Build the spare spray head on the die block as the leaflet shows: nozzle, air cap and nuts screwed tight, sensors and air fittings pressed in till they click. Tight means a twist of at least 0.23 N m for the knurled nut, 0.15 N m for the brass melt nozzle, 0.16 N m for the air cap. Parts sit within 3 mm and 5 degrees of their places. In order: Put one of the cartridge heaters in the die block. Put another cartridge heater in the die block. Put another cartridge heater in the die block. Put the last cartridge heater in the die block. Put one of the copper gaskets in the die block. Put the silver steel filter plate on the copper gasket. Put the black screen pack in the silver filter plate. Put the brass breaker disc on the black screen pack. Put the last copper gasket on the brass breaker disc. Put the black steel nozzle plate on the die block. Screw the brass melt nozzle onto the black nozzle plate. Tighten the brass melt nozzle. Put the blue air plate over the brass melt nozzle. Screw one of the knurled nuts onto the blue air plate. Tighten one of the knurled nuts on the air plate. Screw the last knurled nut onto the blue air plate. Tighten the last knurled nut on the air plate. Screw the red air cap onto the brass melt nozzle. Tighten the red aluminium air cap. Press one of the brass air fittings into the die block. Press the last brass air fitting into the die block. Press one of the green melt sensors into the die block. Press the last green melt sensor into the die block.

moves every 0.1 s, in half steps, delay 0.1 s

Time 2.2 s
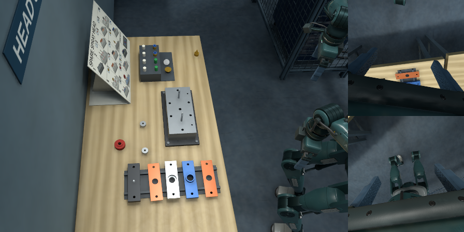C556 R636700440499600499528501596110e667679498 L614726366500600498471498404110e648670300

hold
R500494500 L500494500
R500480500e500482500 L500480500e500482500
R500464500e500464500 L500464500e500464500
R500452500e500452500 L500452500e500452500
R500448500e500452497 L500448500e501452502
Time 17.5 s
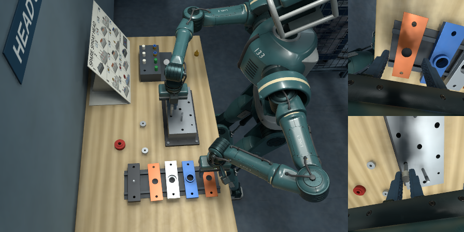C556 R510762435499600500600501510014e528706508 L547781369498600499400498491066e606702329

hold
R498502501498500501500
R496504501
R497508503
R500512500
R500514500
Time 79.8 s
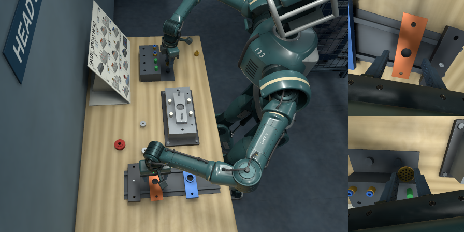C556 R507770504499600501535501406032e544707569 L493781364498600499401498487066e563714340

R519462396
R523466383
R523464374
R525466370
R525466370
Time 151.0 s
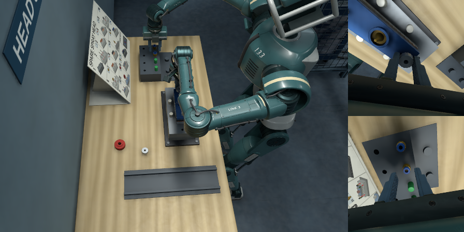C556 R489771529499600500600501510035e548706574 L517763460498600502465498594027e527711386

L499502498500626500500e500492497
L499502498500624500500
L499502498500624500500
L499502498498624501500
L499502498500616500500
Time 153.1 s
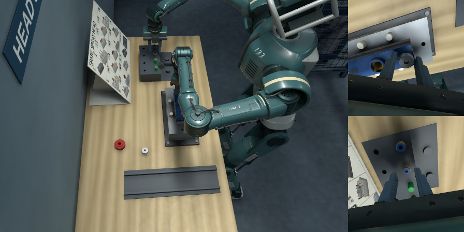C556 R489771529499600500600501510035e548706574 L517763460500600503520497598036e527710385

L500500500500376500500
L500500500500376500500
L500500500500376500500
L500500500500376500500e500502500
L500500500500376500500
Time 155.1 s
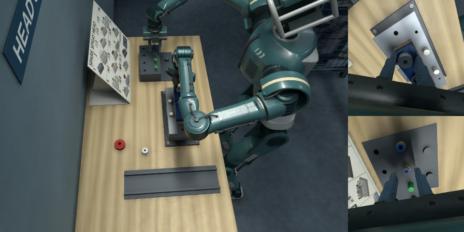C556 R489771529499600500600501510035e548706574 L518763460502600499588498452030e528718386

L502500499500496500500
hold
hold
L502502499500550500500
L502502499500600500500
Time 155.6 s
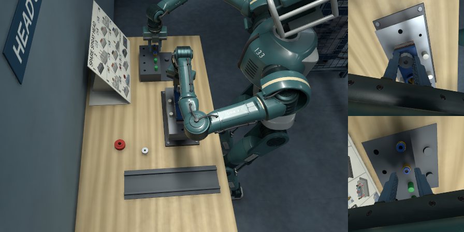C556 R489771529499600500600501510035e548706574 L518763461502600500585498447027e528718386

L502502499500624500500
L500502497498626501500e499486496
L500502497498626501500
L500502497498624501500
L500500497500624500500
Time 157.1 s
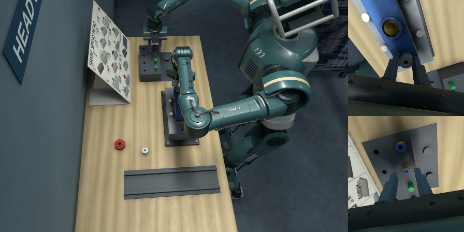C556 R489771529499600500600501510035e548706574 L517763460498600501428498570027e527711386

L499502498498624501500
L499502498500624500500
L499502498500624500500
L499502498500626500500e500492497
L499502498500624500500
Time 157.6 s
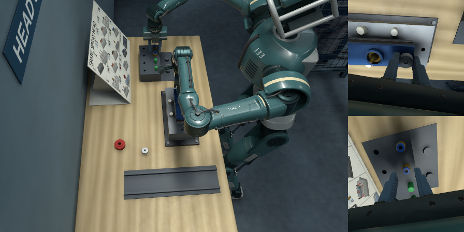C556 R489771529499600500600501510035e548706574 L517763461500600502531498595027e527710386

L499502498500624500500
L499502498500616500500
L499502498500574500500
L499502498500530500500
hold
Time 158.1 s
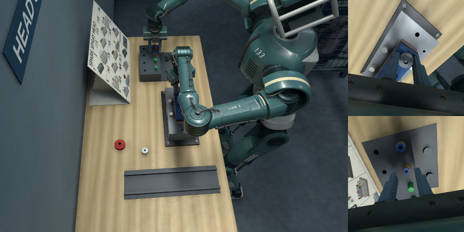C556 R490771529499600500600501510035e548706574 L517763461502600502589498545027e527709386

hold
L499502498500498500514
L499502498500498500509
hold
hold
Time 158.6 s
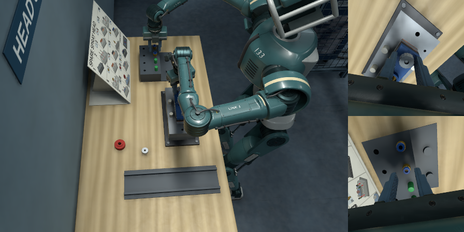C556 R489771529499600500600501510035e548706574 L517763461502600502589498545036e527709386

L500498500501492502500
L500498500500450500500e500496497
L500498500500406500500
L500500500500382500500
L502500499500376500500
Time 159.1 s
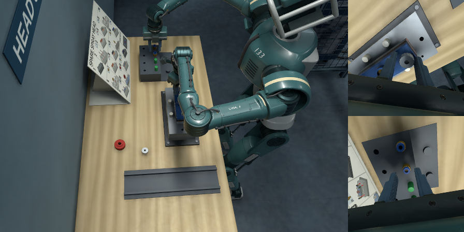C556 R489771529499600500600501510035e548706574 L517763460500600503552498585036e527710385

L502500499500374500500e500500500
L500500500500374500500
L498502501500374500500
L500502500500376500500
L500502500500376500500
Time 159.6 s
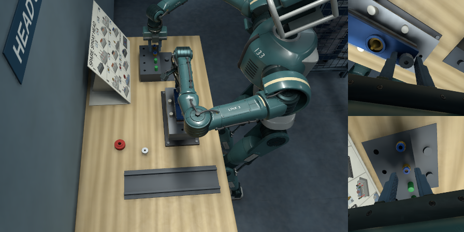C556 R489771529499600500600501510035e548706574 L517763460498600501445498584036e527711385

L500500500500376500500e500500500
L500500500500376500500
L501500502500376500500
L503500500500376500500
L502498499500376500500
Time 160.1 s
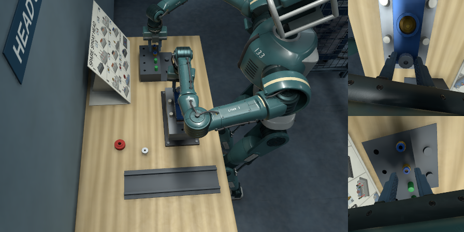C556 R489771529499600500600501510035e548706574 L517763459498600499401497487036e527713386

L500500500501376502500
L500500500501376502500e502506499
L500500500500376500500
L500500500502376499500
L501502502502374499500e500506500
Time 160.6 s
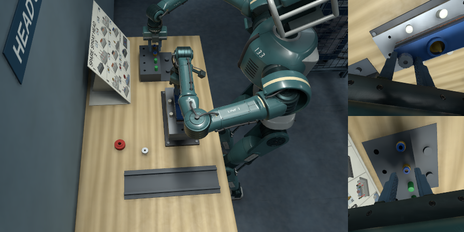C556 R489771529499600500600501510035e548706574 L518763460500600497468497405036e528715386

L500500500500374500500
L500498500500376500500
L500500500500376500500
L500502500500376500500
L498500501501384502464
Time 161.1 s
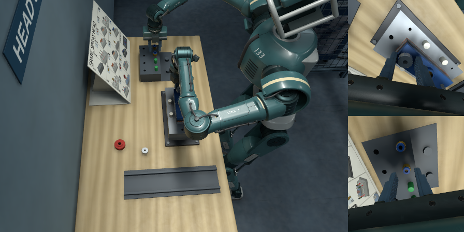C556 R489771529499600500600501510035e548706574 L518763460502600499571498430036e528718386

L500500500501426502500
L500500500500470500500
hold
hold
hold
L502500499500550500500e499486496
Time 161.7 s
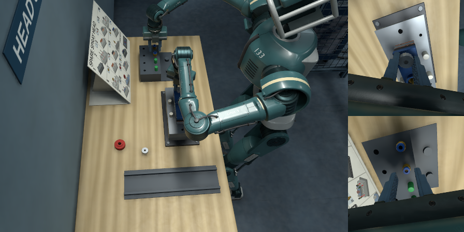C556 R489771529499600500600501510035e548706574 L518763461502600500590498457026e528719386

L502500499500600500500
L502500499500624500500
L502500499500626500500
L500500497500626500500
L500500497500626500500
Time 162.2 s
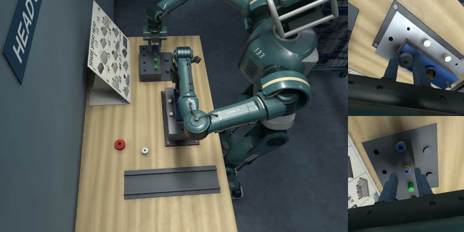C556 R489771529499600500600501510035e548706574 L518763460501600498523498403026e528716386

L500500497498624501500e499486498
L500500497498624501500
L500500497498624501500
L500500497497624500500
L500500497497626500500e499488498
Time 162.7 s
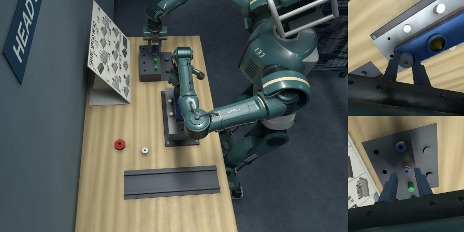C556 R489771529499600500600501510035e548706574 L518763460498600499423498436026e528714385

L500500497498626501500
L500500497498624501500
L500500497498626501500
L500500497498626501500e499488498
L499500498498624501500
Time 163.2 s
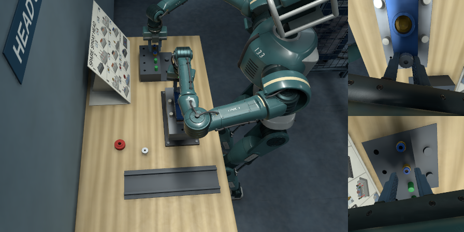C556 R489771529499600500600501510035e548706574 L517763460498600500409498542026e527712385

L499500498498624501500
L499500498500624500500
L499500498500624500500e500490497
L499500498500626500500
L499500498498624501500
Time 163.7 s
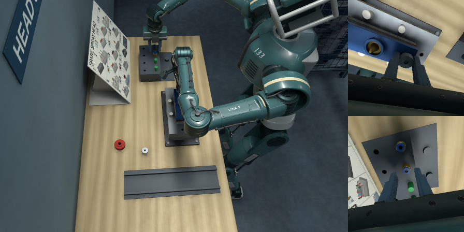C556 R489771529499600500600501510035e548706574 L517763460499600502498498600026e527710386

L499500498498624501500
L500500500500626500500
L500500500500616500500
L500500500500574500500e498488501
L500500500500530500500
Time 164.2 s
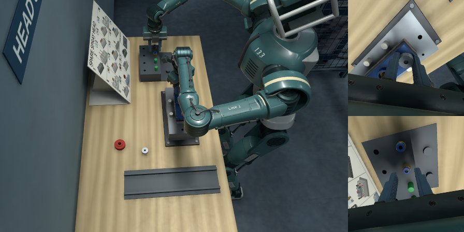C556 R489771529499600500600501510035e548706574 L517763461502600502586498550026e527709386

R500500500
hold
L500500500500498500515
L500500500500498500510
hold
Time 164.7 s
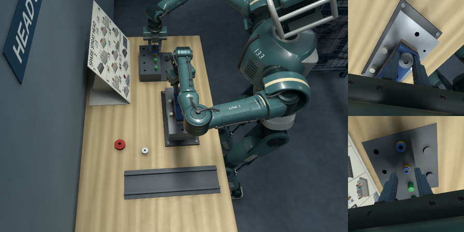C556 R489771529499600500600501510035e548707574 L517763461502600502589498546031e527708386

hold
hold
hold
L500500500500492500500
L500500500500452500500
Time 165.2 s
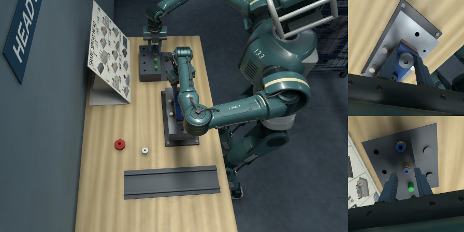C556 R489771529499600500600501510035e548707574 L517763461502600502589498546036e527708386

L499500498500406500500
L499500498500382500500
L499500498500376500500
L500500500500374500500
L500500500500376500500
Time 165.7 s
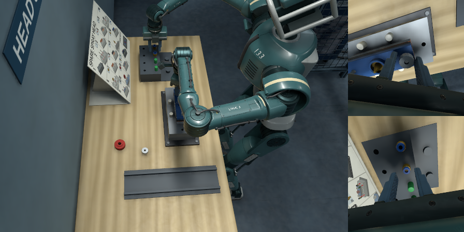C556 R489771529499600500600501510035e548707574 L517763460500600503520498598036e527710385

L502500499500376500500e502504499
L502500499500376500500
L500500500500374500500
L500502500500376500500e500504500
L498500501500376500500
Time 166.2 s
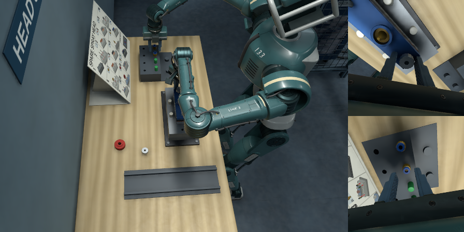C556 R489771529499600500600501510035e548706574 L517763459497600501421497561036e527712385

L500500500500376500500
L501498502500376500500
L503500500500376500500e500502500
L501500502500376500500
L500500500500376500500
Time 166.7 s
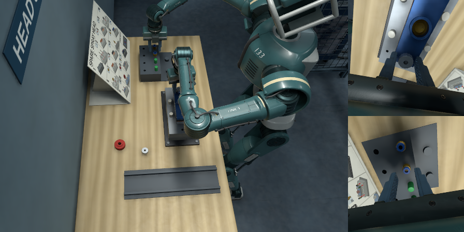C556 R489771529499600500600501510035e548706574 L518763459498600498410497456036e527713386

L500500500500374500500
L500500500501376502500
L500500500501376502500
L500502500502376499500e502506499
L501502502502376499500
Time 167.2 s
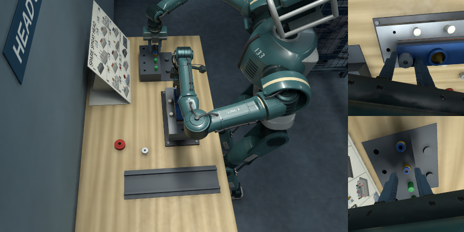C556 R489771529499600500600501510035e548706574 L518763460500600498501498400036e528716386

L501500502500384500464
L501500502500426500500
L500500500500470500500
hold
L500500500500508500500
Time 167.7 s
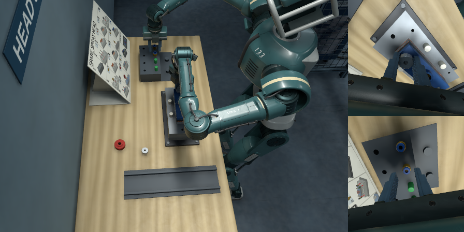C556 R489771529499600500600501510035e548706574 L518763461502600499563498422026e528717386

L500500497500550500500
L500500497500594500500
L500500497500618500500e499486496
L499500498500624500500
L499500498500624500500
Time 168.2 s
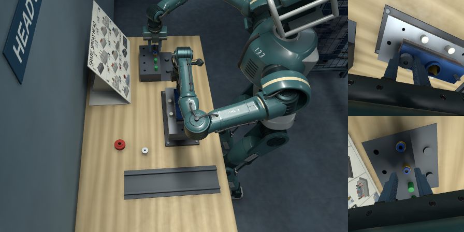C556 R489771529499600500600501510035e548706574 L518763460501600498501498400026e528715386

L499500498498624501500
L499500498498624501500
L499500498498622501500e499488498
L499500498498622501500
L500500500498624501500
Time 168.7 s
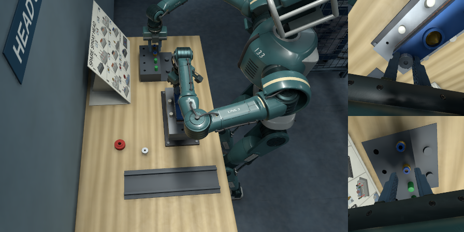C556 R489771529499600500600501510035e548706574 L518764459498600499411498454026e527713385

L500500500498624501500
L500500500498622501500e499486498
L500500500498624501500
L500500500498622501500
L501500502500624500500
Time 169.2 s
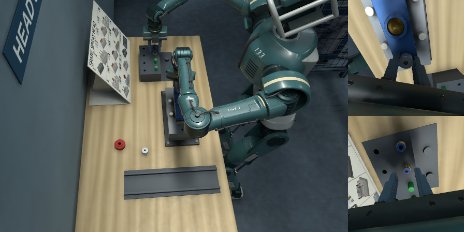C556 R489771529499600500600501510035e548706574 L517764460497600500419498559026e527711386

L501500502500624500500
L501500502500622500500
L503500500500614500500e500492497
L502500499500576500500
hold
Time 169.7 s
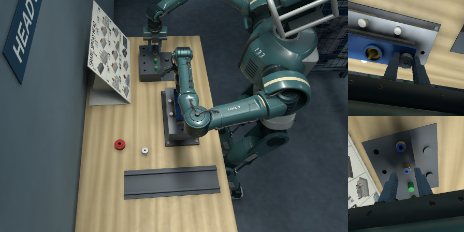C556 R489771529499600500600501510035e548706574 L517764460499600502510498599026e527710386

L502500499500506500500
hold
L502500499500508500500
L502500499500540500500
L502498499500574500500
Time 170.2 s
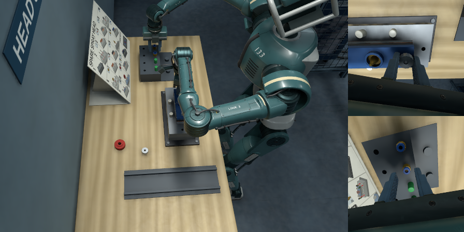C556 R489771529499600500600501510035e548706574 L517764460499600503520498598026e527710385

L502500499500594500500
L500500500500592500500
L500500500498560501500
L500500500500526500500
L500500500500508500500
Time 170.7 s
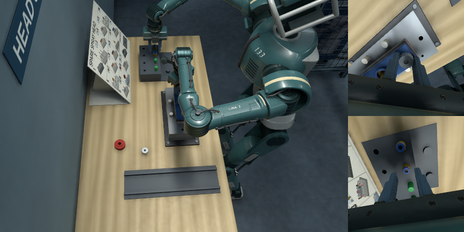C556 R489771529499600500600501510035e548706574 L517764461500600502574498567027e527710385

hold
L500500500500502500515
L500500500500502500509
hold
hold
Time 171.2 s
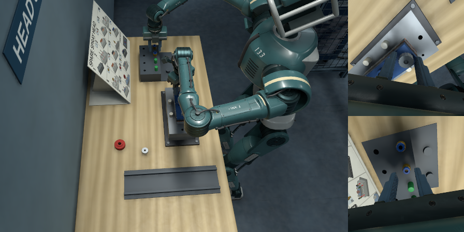C556 R489771529499600500600501510035e548706574 L517764461501600502576498566036e527710385

L500496500
L500478500
L499460498e499474498
L493452492e499468496
L490458482500494500509
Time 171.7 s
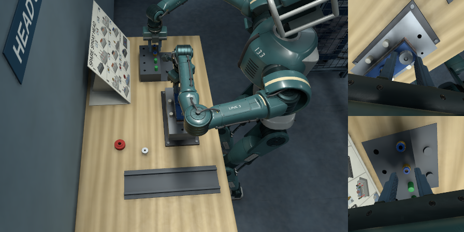C556 R489771529499600500600501510035e548706574 L517758460501600502576498565036e527705385

L477482461500474500500
L465506441500450500500
L458528428499426498500
L457534426500410500500
L457538429500404500500
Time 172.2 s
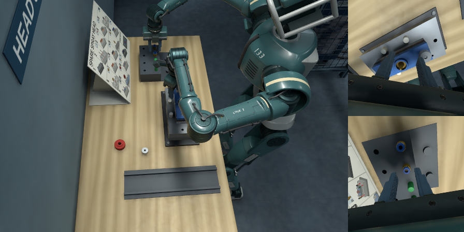C556 R489771529499600500600501510035e548706574 L509758447500600502543498590045e531707373

L457538432500404500500e523510456
L458538433500404500500
L460538432500402500500
L461540431500404500500
L458540430500404500500
